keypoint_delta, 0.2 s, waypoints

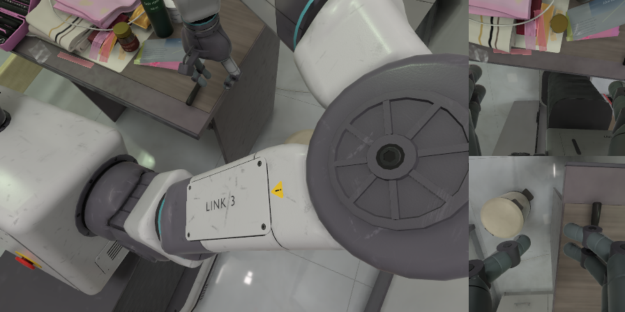R -82 478 363, 0 100 0, -92 0 39, 34, tips 0 -26 146, 12 25 147, -12 25 147. L -417 299 571, 0 100 0, 92 0 -39, 126, tips 0 75 145, 12 -74 147, -12 -74 147. Camera 1402, -8 93 36, 100 9 0

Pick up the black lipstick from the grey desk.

R494502504505501499496501502t500499500i500500500m500500500 L500500500500500500500500500
